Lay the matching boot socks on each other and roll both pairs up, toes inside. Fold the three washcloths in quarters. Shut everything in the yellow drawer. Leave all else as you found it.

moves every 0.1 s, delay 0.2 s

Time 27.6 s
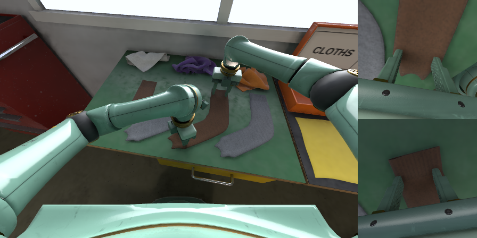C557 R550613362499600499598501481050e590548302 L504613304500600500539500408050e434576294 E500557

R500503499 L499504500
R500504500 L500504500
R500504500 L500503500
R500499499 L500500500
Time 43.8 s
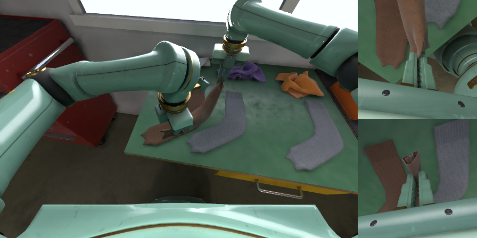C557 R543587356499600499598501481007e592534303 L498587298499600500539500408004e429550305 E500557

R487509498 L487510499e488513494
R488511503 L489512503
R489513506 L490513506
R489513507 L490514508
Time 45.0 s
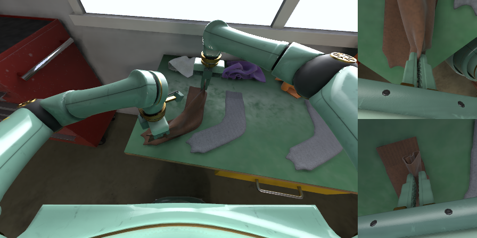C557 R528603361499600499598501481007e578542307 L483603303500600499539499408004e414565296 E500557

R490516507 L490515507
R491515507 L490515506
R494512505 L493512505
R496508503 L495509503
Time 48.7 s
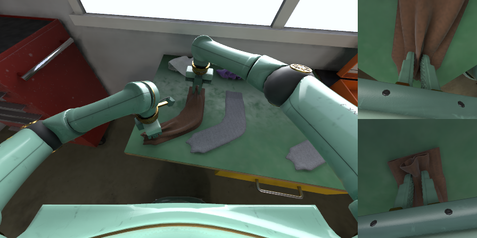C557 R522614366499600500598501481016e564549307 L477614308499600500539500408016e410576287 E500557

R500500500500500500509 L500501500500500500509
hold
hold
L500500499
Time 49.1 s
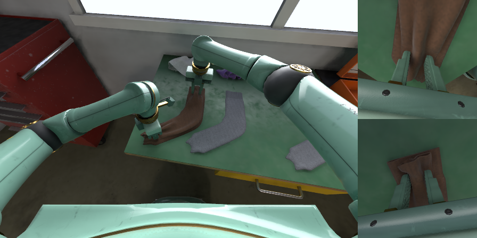C557 R522615366499600500598501481025e564549307 L477615308499600499539500408025e410576287 E500557

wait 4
R500501499 L500501500
hold
R500500500 L500500499
hold
hold
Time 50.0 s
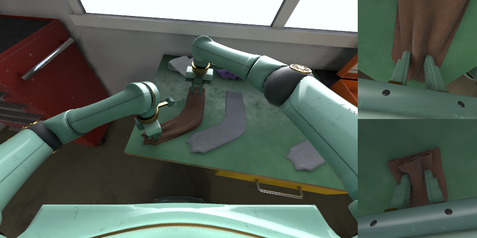C557 R522615366499600500598501481025e564549307 L477615308499600499539500408025e410576287 E500557

hold
hold
hold
hold
hold
hold
hold
hold
hold
hold
hold
hold
hold
L500501500
hold
L500500500
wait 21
R500501499500500500508 L500500499500500500508
hold
R500500500
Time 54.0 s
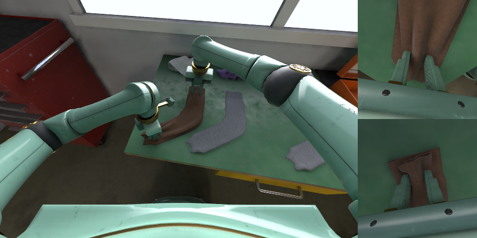C557 R522615366499600500598501481025e563549307 L477615308499600499539500408025e410576287 E500557

R500499500 L500499500
R500499500500500500509 L500499500500500500509
hold
hold
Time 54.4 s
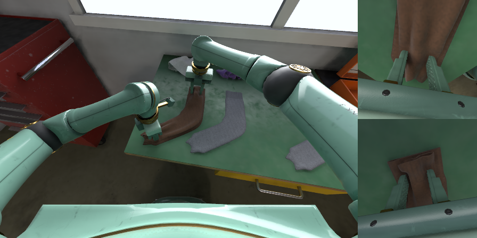C557 R522615366499600499598501481033e563549307 L477615308499600499539500408033e410576287 E500557

R500500499
hold
L500501500
hold
R500501500
hold
R500500500
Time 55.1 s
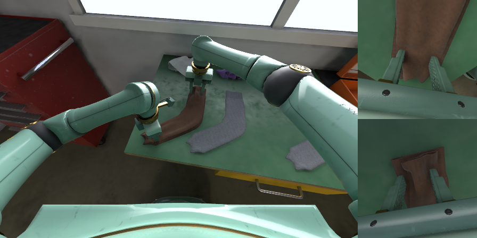C557 R522615366499600499598501481042e564549307 L477615308499600499539500408042e410576287 E500557

hold
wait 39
R500501499500500500508 L500501499500500500508
hold
R501500500 L500500500
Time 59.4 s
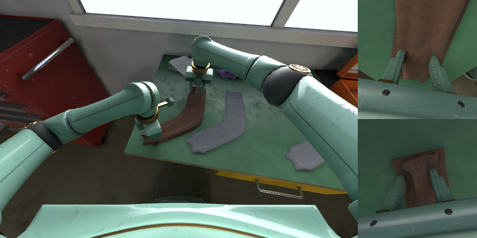C557 R522615366499600499598501481043e563549307 L477615308499600499539500408043e410576287 E500557

L500498500
R500500500
hold
hold
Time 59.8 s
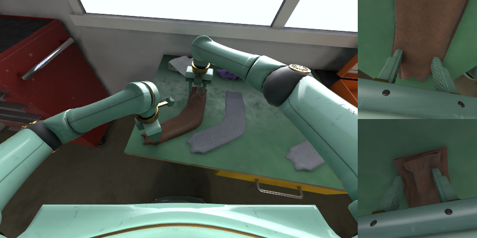C557 R522615366499600499598500481050e563549307 L477615308500600499539500408050e410576287 E500557

R500495500 L500494499
R500488500 L500487499
R501481500 L499481499
R501476499500500501500 L500477499
R501473499 L500474500
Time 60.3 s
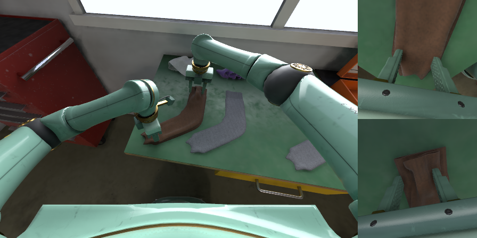C557 R522613366500600499598500481050e564548307 L476612308499600499539500408050e409574288 E500557

R501474499 L500475500500500500500
R500480500 L500480499e500486507
R500486500 L500486498
R499492499 L500493499
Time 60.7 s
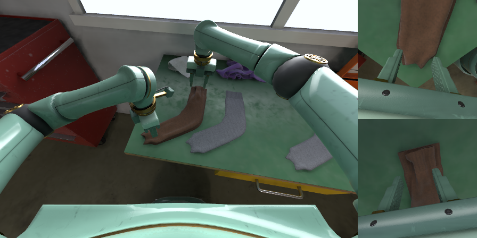C557 R523602366499600500598501481050e567543308 L476602308500600500539500408050e408565293 E500557

hold
hold
R500499500
R502499500500500500503 L502499499
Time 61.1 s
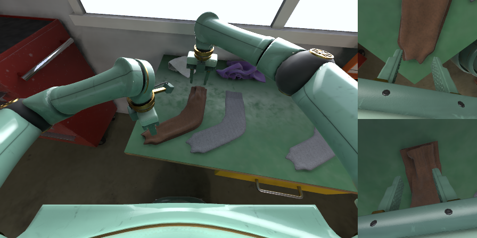C557 R522599366499600499598501481050e567541308 L476599308500600500539500408050e408562294 E500557

R509500499 L509500498
R519501497500500500496 L519502496501500500497
R530502495 L529503494501500500507
R538502493500500500492 L536503493
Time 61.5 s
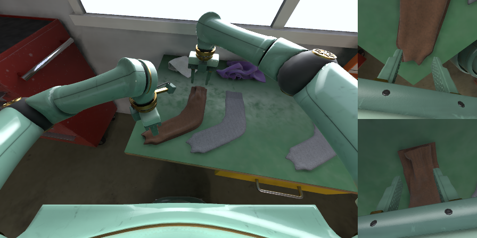C557 R525599366499600499598501481053e568541308 L479599307500600500539500408050e410562295 E500557

R541502493 L539503493e537504510
R539503493 L540503494500500500497e538506508
R539503492 L540503493e539505506
R540504491500500499497 L540503492
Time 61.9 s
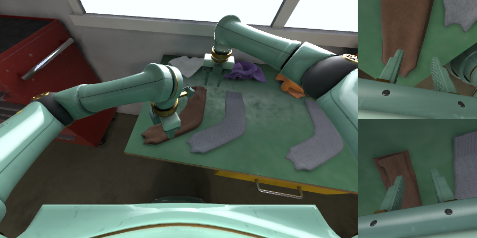C557 R538600364499600500598501481045e582542306 L491600305499600500539501408047e422563299 E500557

R539505492500500499507 L539506492
R537509493 L537509492
R533516495 L533516494e531517491
R528522496 L528522495500500499503
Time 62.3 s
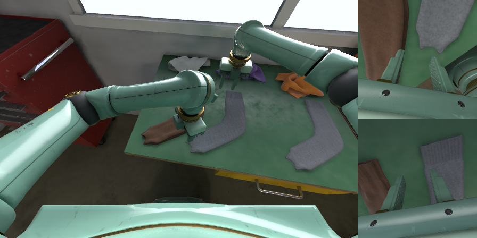C557 R556602361499600500598501481042e595543301 L510603302499600500539501408044e438564302 E500557

R519520497 L520521496
R513515497 L513515498501501499495
R506508498 L506508499
hold
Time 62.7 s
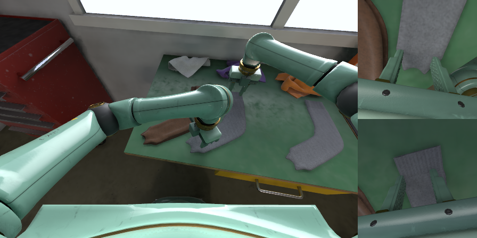C557 R567610359499600500598501481042e602547296 L521611300499600500539500408045e450570298 E500557

hold
hold
hold
hold
R500501499 L500500500
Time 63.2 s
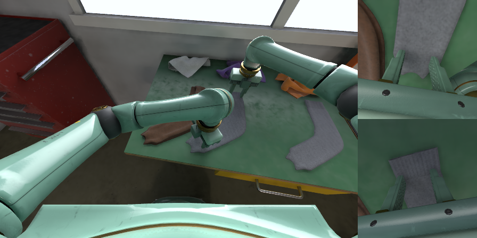C557 R568612359500600500598500481042e603548296 L522612300499600500539501408042e451572296 E500557

R500502499 L500502500499499500500
R500504500 L501504500
R499505501 L501505499
R499506501 L500505499
R499505501500500501500 L500504500
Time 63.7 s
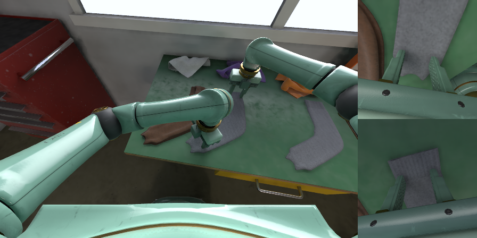C557 R568613359500600500598500481042e602549296 L522613300499600500539500408042e452573296 E500557

R499504501 L500503500
R500503500 L501502500
hold
hold
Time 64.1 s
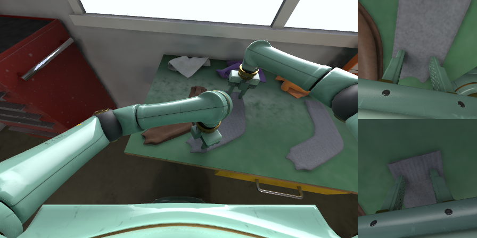C557 R568615360499600499598501481042e601550296 L522615300499600500539500408042e452574295 E500557

hold
hold
R500501500 L500501499
R500502500500500500493 L500501500500500500493
L500502500
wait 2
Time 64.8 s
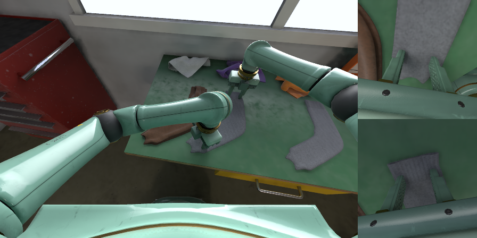C557 R568615360499600500598501481035e601550296 L522615301499600500539500408041e452574295 E500557

R500503499499500500494 L500502500500500500494
hold
R500503499500500500494 L499503500500500500494
hold
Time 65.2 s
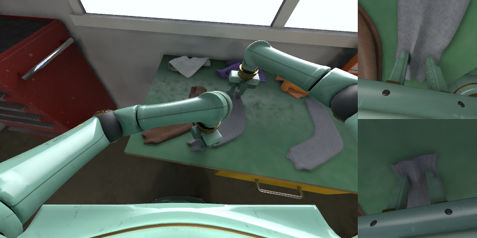C557 R568615360499600499598501481029e601551296 L522616301500600500539500408029e452575295 E500557

R500502499500500500494 L499502500500500500494
hold
R500503500500500500493 L500502500500500500494
hold
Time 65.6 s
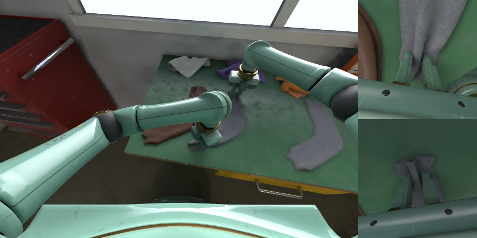C557 R568615360499600500598501481018e601550296 L522616301500600500539500408018e452575295 E500557

R500502499499500500497 L500503500499500501496
hold
R500503500500500500495 L499502500500500500495
hold
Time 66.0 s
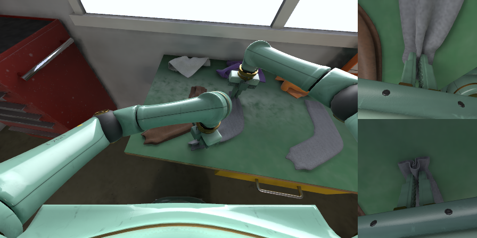C557 R568615360499600499598501481007e601550296 L522616301500600499539499408007e452575295 E500557

hold
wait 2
R500496499 L499496500
R500489499 L499488500
R500479500 L499479499
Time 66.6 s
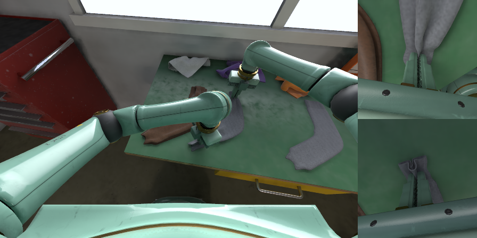C557 R568615360499600499598501481004e601551296 L522616301500600499539499408003e452575295 E500557

R500472500 L499473498
R500470500 L499471499
R500471499 L500471500e502477510
R500470499 L500471500500499501500e502477509
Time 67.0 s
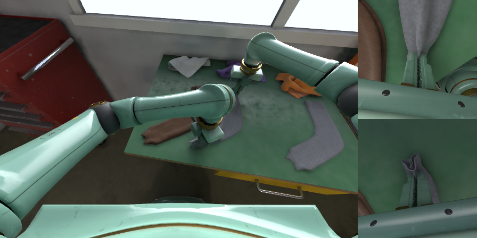C557 R568608360499600500598501481004e603547296 L522608300500600499539500408003e451568299 E500557

R500470498 L500471499
R500471498 L500471499
R500471499 L500472500
R500477499 L501478500
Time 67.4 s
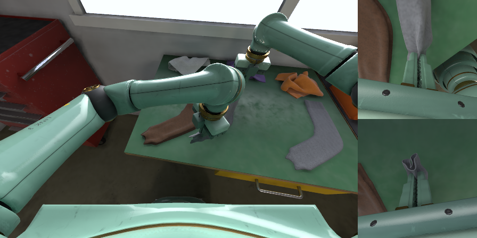C557 R568596360499600500598501481004e604541296 L522596300499600500540500408003e452558303 E500557

R500485500 L501485500
R501493500 L501493500
R500497500
hold
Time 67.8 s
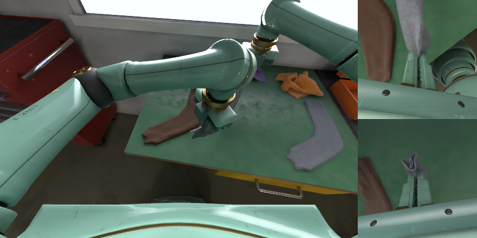C557 R568586359499600499598501481004e604536297 L522587301499600500540500408003e453549306 E500557

L500499499
hold
hold
hold
